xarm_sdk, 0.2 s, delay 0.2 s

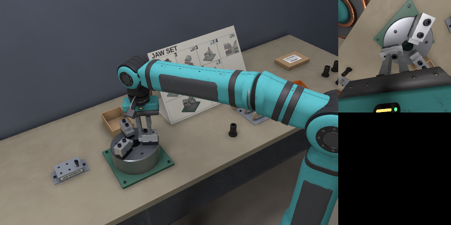R 579 91 147, 0 0 -100, 74 67 -1, 19. Camera -68 611 858, 56 -55 -62, -74 -67 -7
arm.set_servo_cartesian([579.4, 91.2, 146.6, -179.7, 0.1, 132.3])
arm.set_gripper_position(145)

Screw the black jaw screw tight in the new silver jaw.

arm.set_servo_cartesian([579.2, 90.8, 147.3, -179.7, -0.1, 190.7])
